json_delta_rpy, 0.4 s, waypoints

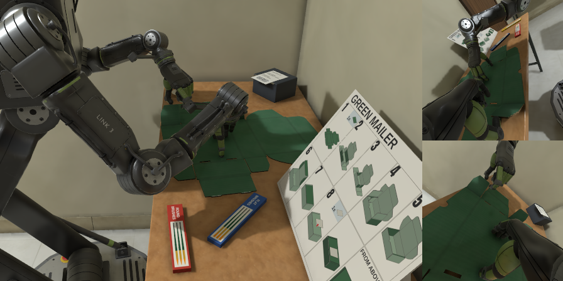R 450 -16 816, 1 1 -100, 13 99 1, 80, tips 14 -1 124, 21 95 125, 4 93 125, -12 97 122, -28 97 106. L 361 169 852, 6 -10 -99, -45 88 -12, 30, tips 17 -16 107, 16 -78 108, 6 -44 75, -10 -40 66, -21 -39 60. Base. Camera 188 -946 1422, 21 83 -52, 97 -24 2

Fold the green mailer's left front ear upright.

{"right": {"position": {"x": -2.3, "y": -2.9, "z": -8.2}, "rotation": {"roll": -0.5, "pitch": 0.7, "yaw": -0.2}, "grip": 0.85, "thumb": {"thumb_x": 0.9, "thumb_y": 0.1, "thumb_z": 0.0}, "index": {"index_x": 0.1, "index_y": -0.7, "index_z": -0.1}, "middle": {"middle_x": -0.2, "middle_y": 2.0, "middle_z": 0.9}, "ring": {"ring_x": 0.0, "ring_y": -0.2, "ring_z": 0.0}, "little": {"little_x": -0.1, "little_y": 0.5, "little_z": -0.2}}, "left": {"position": {"x": -1.9, "y": -36.4, "z": 8.7}, "rotation": {"roll": -0.2, "pitch": 0.1, "yaw": 0.1}, "grip": 0.30, "thumb": {"thumb_x": -1.0, "thumb_y": -0.6, "thumb_z": -0.3}, "index": {"index_x": -0.5, "index_y": 0.1, "index_z": 0.1}, "middle": {"middle_x": -0.2, "middle_y": 0.0, "middle_z": -0.6}, "ring": {"ring_x": 0.1, "ring_y": -0.1, "ring_z": 0.1}, "little": {"little_x": 0.4, "little_y": 0.0, "little_z": 0.0}}}
